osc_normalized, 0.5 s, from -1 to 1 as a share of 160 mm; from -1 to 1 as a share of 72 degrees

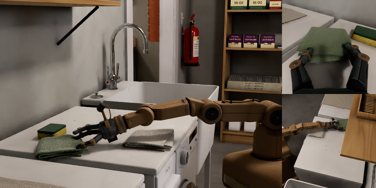R 696 -166 26, 92 -25 -31, -23 -97 11, 76, tips 0 -47 122, 10 44 123, -10 43 123. Camera 1028 967 415, -43 -88 -20, -90 44 -1

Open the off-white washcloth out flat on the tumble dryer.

[-0.019, -0.073, 0.005, -0.005, -0.002, -0.016, -0.44, 0.000, 0.010, 0.003, 0.000, 0.000, 0.000, 0.000, 0.000, 0.000]
